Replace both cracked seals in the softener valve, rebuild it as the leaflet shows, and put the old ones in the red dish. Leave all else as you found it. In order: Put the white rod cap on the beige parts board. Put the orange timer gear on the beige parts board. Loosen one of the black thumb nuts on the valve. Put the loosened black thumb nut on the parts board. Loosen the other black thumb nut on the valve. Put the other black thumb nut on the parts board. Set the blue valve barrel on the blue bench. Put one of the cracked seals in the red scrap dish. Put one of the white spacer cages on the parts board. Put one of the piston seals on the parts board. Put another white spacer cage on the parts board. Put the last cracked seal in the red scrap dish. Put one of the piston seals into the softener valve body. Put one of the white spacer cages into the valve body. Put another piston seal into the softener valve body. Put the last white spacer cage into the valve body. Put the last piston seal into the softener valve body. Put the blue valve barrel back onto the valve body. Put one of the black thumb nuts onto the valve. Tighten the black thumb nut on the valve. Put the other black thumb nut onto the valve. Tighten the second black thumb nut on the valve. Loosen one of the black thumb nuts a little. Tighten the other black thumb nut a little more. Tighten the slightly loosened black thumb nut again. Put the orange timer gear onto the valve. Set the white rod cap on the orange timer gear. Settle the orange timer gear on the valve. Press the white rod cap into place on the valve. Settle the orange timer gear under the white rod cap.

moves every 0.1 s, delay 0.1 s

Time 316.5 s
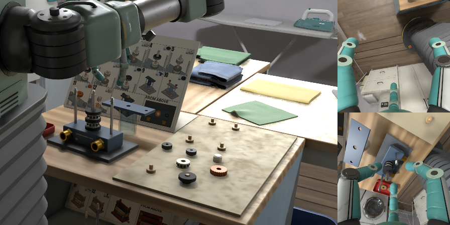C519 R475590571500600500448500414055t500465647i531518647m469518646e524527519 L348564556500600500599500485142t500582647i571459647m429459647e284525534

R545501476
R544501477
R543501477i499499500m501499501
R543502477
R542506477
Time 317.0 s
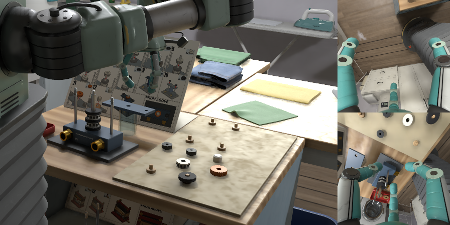C519 R496591562500600500448500414053t500465647i530517647m470517647e536529503 L348564556500600500599500485142t500582647i571459647m429459647e284525534

R539512477
R534518479
R528527482
R524534485
R523539486
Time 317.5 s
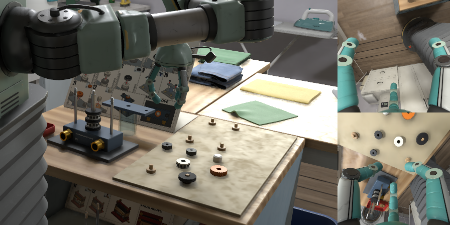C519 R511601554500600500448500414052t500465647i529517647m470517647e543535491 L349564556500600500599500485142t500582647i571459647m429459647e285525534

R523541487
R520543488
R515543490
R509541494e500514502
R504537497
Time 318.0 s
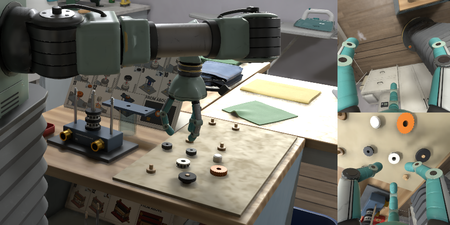C519 R520621550500600500448500414052t500465647i529517647m470517647e545544486 L349564556500600500599500485142t500582647i571459647m429459647e285525534

R500529499
R499521498
R499511499
hold
R499499499
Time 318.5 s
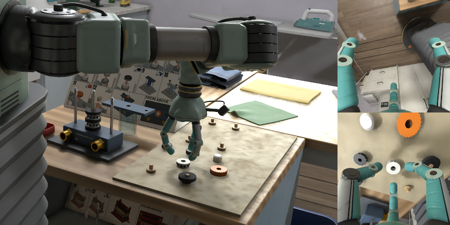C519 R520630550500600500448500414052t500465647i529517647m470517647e545547487 L349564556500600500599500485142t500582647i571459647m429459647e284524534

hold
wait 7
R498502500t500501500
R498507501i499500500m501500500
R498513501
R498516500
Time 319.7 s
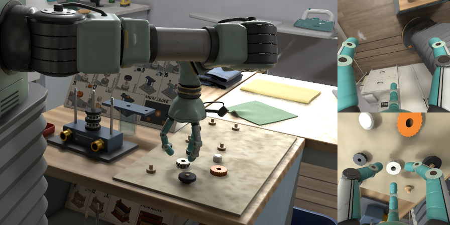C519 R520631550500600500448500415051t500466647i529517647m471517647e544548488 L349564556500600500599500485142t500582647i571459647m429459647e284524534

R498514499
R498509499
R499504499
hold
hold
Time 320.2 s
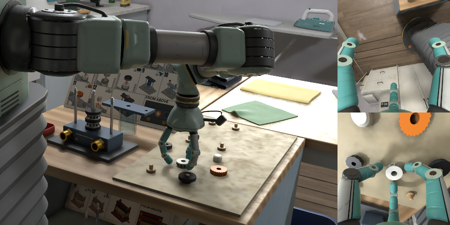C519 R519637550500600500448500414051t500466647i529517647m471517647e544550489 L349564556500600500599500485142t500582647i571459647m429459647e284524534

hold
Rt500506500i495497500m505497500
hold
Rt500506500i495497500m505497500
Rt500506500i495497500m505497500
Rt500506500i495497500m505497500
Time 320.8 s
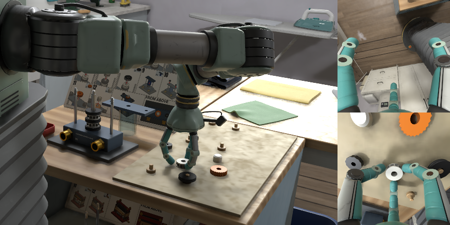C519 R519637550500600500448500414037t500474647i523513647m477513647e544550489 L349564556500600500599500485142t500582647i571459647m429459647e284524534

Rt500506500i495497500m505497500
Rt500501499i499499499m502499499
Rt500505498i494496497m507496497
Rt500509496i488493494m512493494
Rt500512495i485492493m515491493
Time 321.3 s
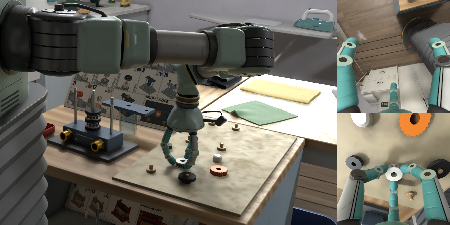C519 R519637550500600500448500414031t500477647i521512646m480512647e544550489 L349564556500600500599500485142t500582647i571459647m429459647e284524534

Rm514492493
hold
hold
R499489499
R498478499
R496465501
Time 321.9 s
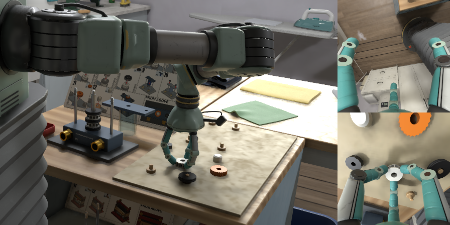C519 R519636550500600500448500414030t500478646i520512646m480511646e544550489 L349564556500600500599500485142t500582647i571459647m429459647e284524534

R491458503
R482456508
R474458512
R468462515e491482525
R467464517
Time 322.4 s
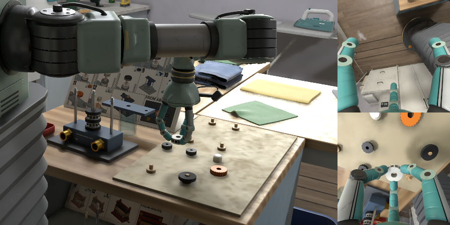C519 R513618553500600501448501414030t500478646i520512646m480511646e543542492 L349564556500600500599500485142t500582647i571459647m429459647e284524534

R467464517
R469464517
R468464517
R467465518
R465468518
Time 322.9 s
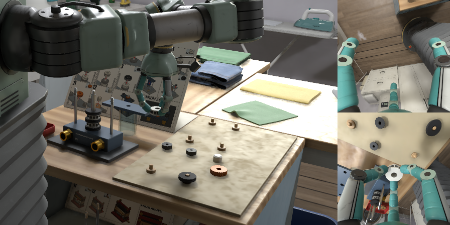C519 R498602561500600500448500414030t500478646i520512646m480511646e536534504 L349564556500600500599500485142t500582647i571459647m429459647e284524534

R463473518
R461479519
R459485520
R456491521
R454496521e467495537
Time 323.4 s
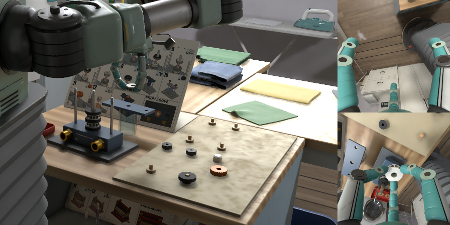C519 R480592569500600500448500414030t500478646i520512646m480511646e525529518 L348564556500600500599500485142t500582647i571459647m429459647e284524534

R453497522
R455498522
R460500519
R469506514
R482512507
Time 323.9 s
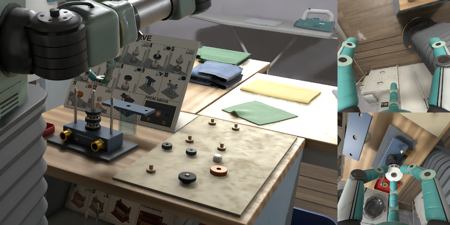C519 R460592578500600500448500414030t500478646i520512646m480511646e510528531 L348564556500600500599500485142t500582647i571459647m429459647e285525534

R493514502
R499510499
hold
hold
hold
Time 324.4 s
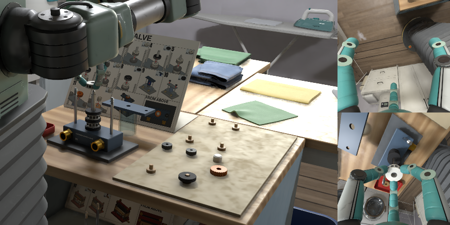C519 R456596579500600500448500414030t500478646i520512646m480511646e509531532 L348564556500600500599500485142t500582647i571459647m429459647e285525534

hold
hold
R501499498
R502499498
hold
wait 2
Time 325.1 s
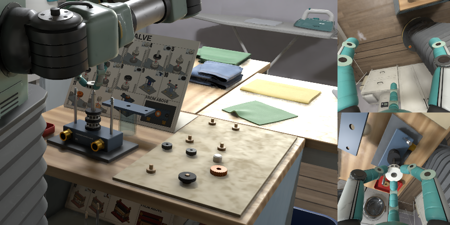C519 R456596579500600500448500414030t500478646i520512646m480511646e509531532 L348564556500600500599500485142t500582647i571459647m429459647e285525534

hold
R500500499
R501502499
R501503499
R501503499
R501502499
R501502498
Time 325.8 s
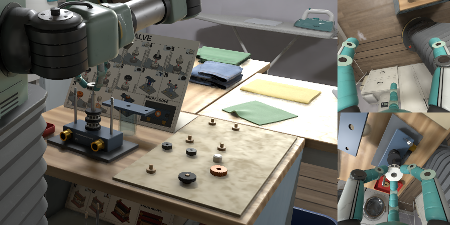C519 R457598579500600500448500414030t500478646i520512646m480511646e509531532 L348564556500600500599500485142t500582647i571459647m429459647e285525534

R501503498
R501503499i485493494m514493494
R501503499
R501502499
R500501499
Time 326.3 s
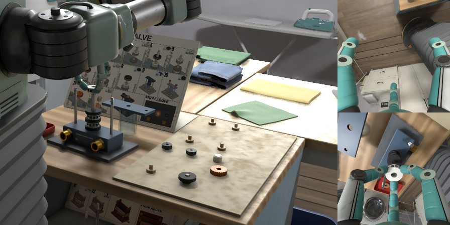C519 R457599579500600500448500414030t500478646i520512647m480512646e509533533 L348564556500600500599500485142t500582647i571459647m429459647e285525534

R500500499
hold
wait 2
R501498498
R502498497
R502499497
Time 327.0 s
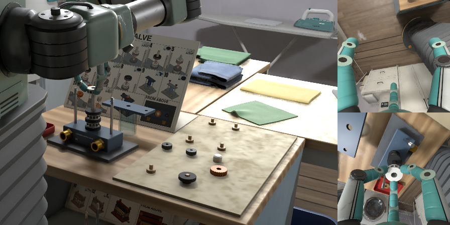C519 R457600579500600500448500414030t500478646i520512647m480512646e510533532 L348564556500600500599500485142t500582647i571459647m429459647e285525534

R501501498
R501502498
R501502498
R501502498
R500502499
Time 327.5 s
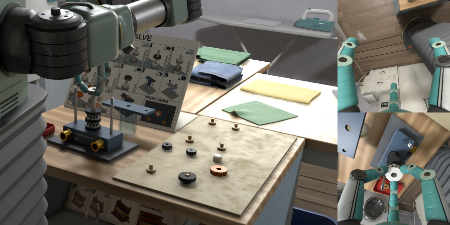C519 R457601579500600500448500414029t500478646i520512647m480512646e510533532 L348564556500600500599500485142t500582647i571459647m429459647e285525534

R500503499
R500504499
R501499499
hold
hold
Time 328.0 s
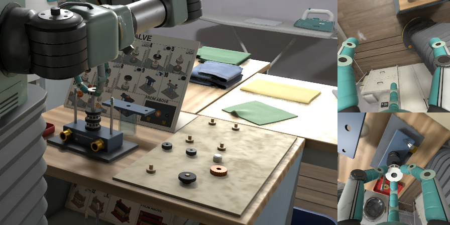C519 R457601579500600500448500414029t500478646i520512647m480512646e510533532 L348564556500600500599500485142t500582647i571459647m429459647e285525534

R500499499
hold
hold
hold
R500500499t500509497i484493493
hold
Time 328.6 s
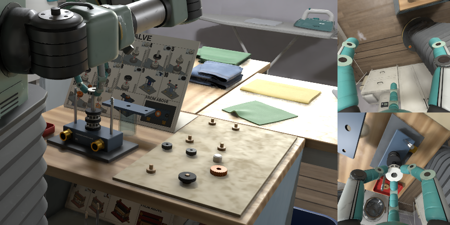C519 R457601579500600500448500414029t500478646i520512647m480512646e510533532 L348564556500600500599500485142t500582647i571459647m429459647e285525534

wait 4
R501499499
hold
R501498498
R500497497
R500499497
R500500498
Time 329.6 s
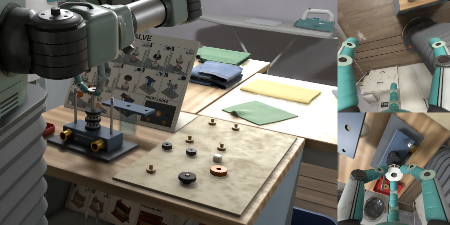C519 R457601579500600500448500414030t500478646i520512647m480512647e510533532 L348564556500600500599500485142t500582647i571459647m429459647e285525534

R501501499
R501501499t500510496m515494494
hold
R500501499
R500500499
R500499500
R499499500
hold
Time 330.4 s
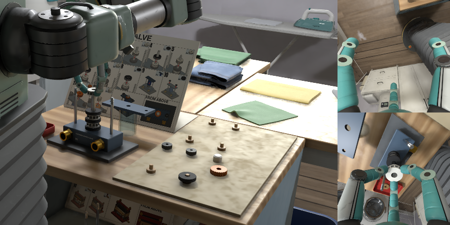C519 R457601579500600500448500414029t500479646i520512647m480512647e510533533 L348564556500600500599500485142t500582647i571459647m429459647e285525534

R500498500
R501497499
R501498498
R501500498
R501501498
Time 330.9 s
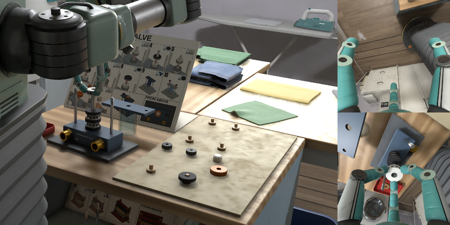C519 R457601579500600500448500414030t500479646i520512647m480512647e510533533 L348564556500600500599500485142t500582647i571459647m429459647e285525534

R501501499
R500501499
R500501498
R500501498
R501501498
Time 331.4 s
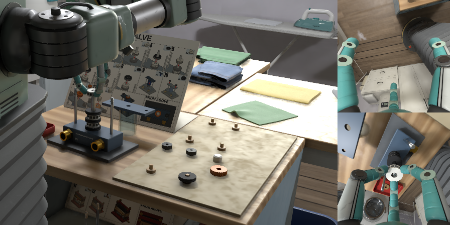C519 R457602579500600500448500414030t500479646i520512647m480512647e510534533 L348564556500600500599500485142t500582647i571459647m429459647e285525534

R501502499
hold
R500501499
R500501498
R500502498
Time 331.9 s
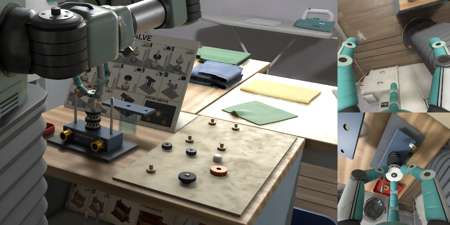C519 R457603579500600500448500414030t500479646i520512647m480512647e510535533 L348564556500600500599500485142t500582647i571459647m429459647e285525534

hold
R501501499
R501501499
hold
R500501498
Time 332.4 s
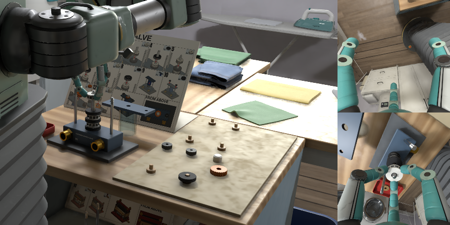C519 R457604579500600500448500414030t500479646i520512647m480512647e510535533 L348564556500600500599500485142t500582647i571459647m429459647e285525534

R500501498
R500501499
R501501499
R501501499m515493493
R501501499
